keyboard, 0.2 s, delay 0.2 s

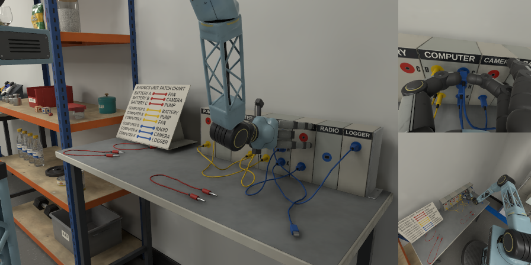R 271 253 1018, 69 18 70, 72 -6 -69, 9, tips 0 -18 157, 30 94 176, 0 14 159, -30 95 176. Base. Camera 412, 0 24 97, 100 1 0

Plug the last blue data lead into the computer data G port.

> r1 w1 x9
